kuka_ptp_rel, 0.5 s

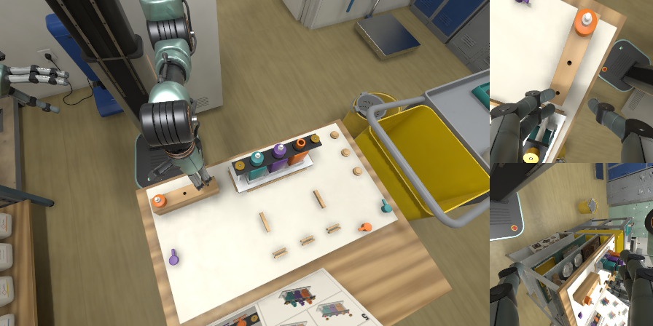R joints -42 8 136 55 -90 -83, 188 -77 196, -3 76 -65, 1 65 76, 126, tips 0 -75 146, 12 74 147, -12 74 147. L joints 7 3 103 3 -110 32, 448 250 146, 0 0 -100, -86 -52 0, 44, tips 0 31 145, 12 -30 147, -12 -30 147. Torso joints 945. Base. Camera 660 321 692, -37 11 -92, 18 98 5

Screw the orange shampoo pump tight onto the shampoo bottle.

R: PTP_REL {A1 -0.01, A2 0.06, A3 0.00, A4 0.05, A5 0.04, A6 0.02}
L: PTP_REL {A1 0.12, A2 -4.15, A3 -0.70, A4 -4.36, A5 0.43, A6 3.24}
L: GRIP(44.1)
